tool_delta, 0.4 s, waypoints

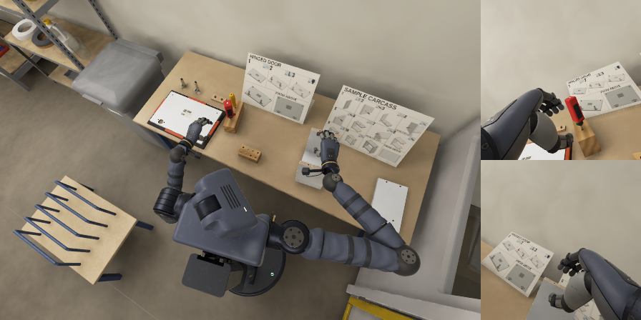R 226 969 494, -13 74 66, 24 -62 75, 49, tips 15 15 124, 21 79 126, 4 79 125, -13 80 121, -28 82 110. L -277 1040 633, 46 73 50, -18 63 -76, 50, tips 15 -14 124, 21 -79 125, 4 -79 126, -13 -79 122, -28 -81 109. Base. Camera 1282, -10 91 40, 99 11 0

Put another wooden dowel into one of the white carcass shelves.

R499500500500500500501t500500500m500499500l500500500 L501500501500500500501t500501500i500500500m500500500r500501500l500500500 B490499564
